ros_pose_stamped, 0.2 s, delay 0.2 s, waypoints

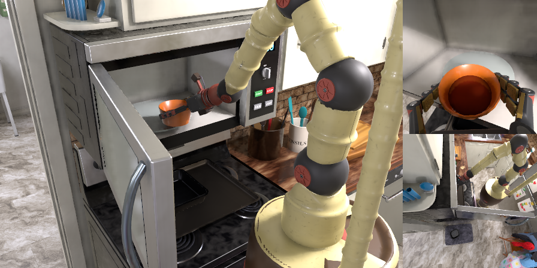R 513 -418 1348, 79 -38 -48, -43 -90 0, 119. Camera 177 809 1902, 16 -87 -46, -98 -18 0
pose: {position: {x: 0.5132, y: -0.4180, z: 1.3477}, orientation: {x: 0.838, y: -0.191, z: 0.498, w: 0.114}}
gripper: {position: 0.1189}

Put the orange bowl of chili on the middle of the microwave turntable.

pose: {position: {x: 0.6152, y: -0.4999, z: 1.3336}, orientation: {x: 0.827, y: -0.231, z: 0.494, w: 0.140}}
gripper: {position: 0.1030}
